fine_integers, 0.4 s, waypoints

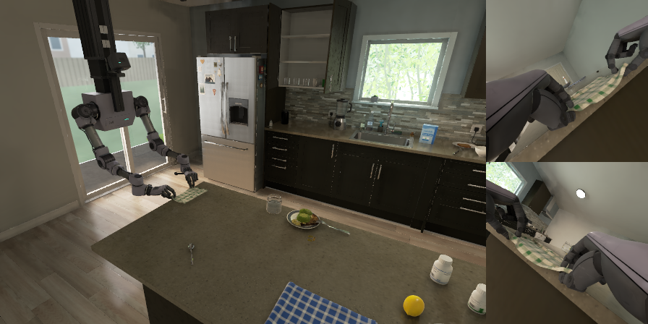R 659 -87 11, 58 41 -70, 64 30 71, 7, tips 15 36 123, 21 58 124, 5 57 124, -12 41 60, -27 39 54. L 660 87 10, 58 -40 -71, -64 31 -70, 6, tips 16 -35 123, 21 -56 125, 5 -56 125, -12 -41 60, -27 -39 54. Base. Camera 1836 -1110 852, -49 79 -37, 85 53 0
65860,-8701,1057,13654,22600,10114,735,1544,3556,12316,2147,5834,12428,500,5749,12399,-1155,4133,5974,-2737,3864,5400,65971,8665,1013,-13568,22655,-9981,622,1582,-3456,12326,2119,-5555,12483,500,-5600,12451,-1155,-4139,5985,-2739,-3878,5425,0,0,0

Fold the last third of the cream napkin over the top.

65746,-8734,1169,13647,22594,10120,17,1558,4007,12202,2151,5602,12438,500,5438,12387,-1158,4063,6159,-2744,3846,5576,65873,8762,1192,-13559,22646,-9983,0,1567,-3803,12281,2115,-5363,12406,500,-5419,12396,-1159,-4068,6148,-2739,-3828,5574,4,5,0
